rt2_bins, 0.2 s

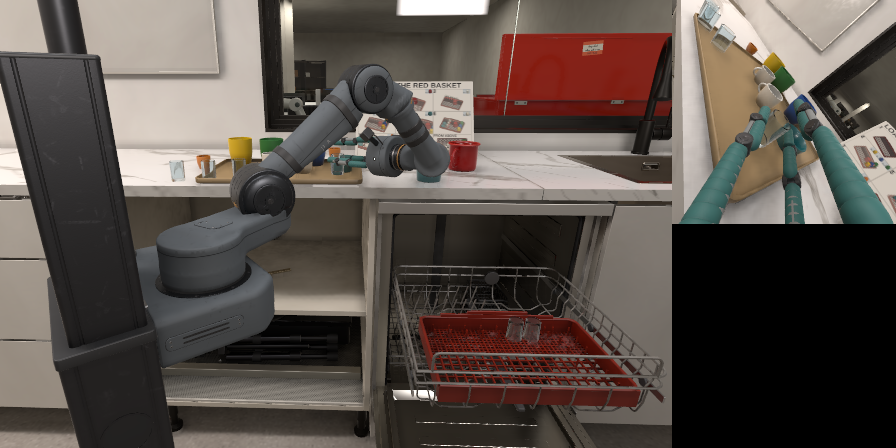R 543 286 776, -18 98 -7, -1 6 100, 43. Base. Camera -113 -624 958, 55 77 -33, 81 -58 0

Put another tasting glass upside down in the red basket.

0 123 131 144 128 128 128 249 128 128 128
